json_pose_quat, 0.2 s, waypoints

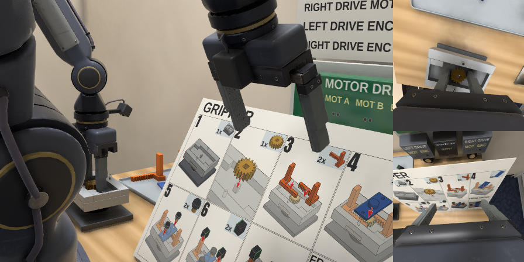R 352 -240 272, 42 0 -91, -1 -100 0, 110. L 341 238 70, 0 0 -100, 11 -99 0, 43. Base. Camera -29 -571 379, 61 76 -22, 79 -62 1
{"right": {"position": [0.352, -0.240, 0.272], "rotation": [0.001, -0.976, 0.003, -0.218], "gripper": 0.110}, "left": {"position": [0.341, 0.238, 0.070], "rotation": [0.000, -0.999, -0.053, 0.000], "gripper": 0.043}, "base": [0.000, 0.000, 0.000]}

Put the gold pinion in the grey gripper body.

{"right": {"rotation": [-0.001, -0.977, 0.005, -0.212]}, "left": {"position": [0.342, 0.238, 0.079], "rotation": [-0.001, -0.999, -0.051, 0.000]}}
